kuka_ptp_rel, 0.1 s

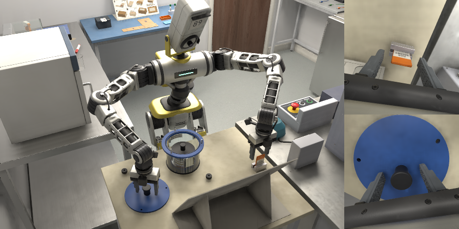R joints 101 50 -121 81 -78 69 -121, 504 -332 25, 0 0 -100, 53 85 0, 70. L joints 107 27 -123 77 112 -71 46, 531 178 77, 0 0 -100, -8 100 0, 68. Torso joints 408. Base. Camera 1375 -502 1061, -76 26 -59, 34 94 -3

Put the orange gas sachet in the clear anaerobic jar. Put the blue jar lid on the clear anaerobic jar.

R: PTP_REL {A1 -0.02, A2 -0.02, A3 0.01, A4 -0.05, A5 0.02, A6 0.00, A7 -0.03}
R: GRIP(29.9)
L: PTP_REL {A1 -0.02, A2 -0.03, A3 0.00, A4 -0.05, A5 0.01, A6 -0.01, A7 -0.02}
L: GRIP(39.3)
